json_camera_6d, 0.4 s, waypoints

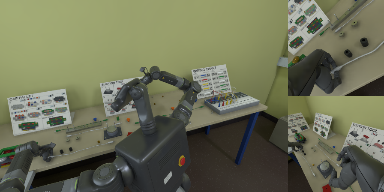R -88 -2 947, -39 92 -4, -72 -28 64, 18, tips 17 24 106, 17 70 107, 6 44 74, -10 41 66, -22 39 60. L -588 393 890, 6 88 46, 28 43 -86, 1, tips 18 -35 106, 19 -57 107, 7 -44 68, -9 -40 60, -21 -40 55. Base. Camera 1496, -6 -89 -46
{"right": {"position": [-0.088, -0.002, 0.947], "rotation": [-0.577, -0.280, -0.767, -0.716, -0.278, 0.640], "gripper": 0.018, "thumb": [0.017, 0.024, 0.106], "index": [0.017, 0.070, 0.107], "middle": [0.006, 0.044, 0.074], "ring": [-0.010, 0.041, 0.066], "little": [-0.022, 0.039, 0.060]}, "left": {"position": [-0.588, 0.393, 0.890], "rotation": [0.958, -0.183, 0.221, 0.280, 0.428, -0.859], "gripper": 0.001, "thumb": [0.018, -0.035, 0.106], "index": [0.019, -0.057, 0.107], "middle": [0.007, -0.044, 0.068], "ring": [-0.009, -0.040, 0.060], "little": [-0.021, -0.040, 0.055]}, "base": [0.000, 0.000, 0.000]}

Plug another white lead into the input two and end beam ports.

{"right": {"position": [-0.107, 0.002, 0.950], "rotation": [-0.572, -0.284, -0.769, -0.717, -0.282, 0.637], "gripper": 0.018, "thumb": [0.017, 0.024, 0.106], "index": [0.017, 0.071, 0.107], "middle": [0.006, 0.043, 0.074], "ring": [-0.010, 0.041, 0.066], "little": [-0.022, 0.039, 0.060]}, "left": {"position": [-0.591, 0.367, 0.876], "rotation": [0.957, -0.195, 0.215, 0.281, 0.441, -0.852], "gripper": 0.000, "thumb": [0.018, -0.039, 0.104], "index": [0.020, -0.053, 0.106], "middle": [0.007, -0.044, 0.063], "ring": [-0.010, -0.041, 0.057], "little": [-0.021, -0.041, 0.051]}, "base": [0.000, 0.000, 0.000]}
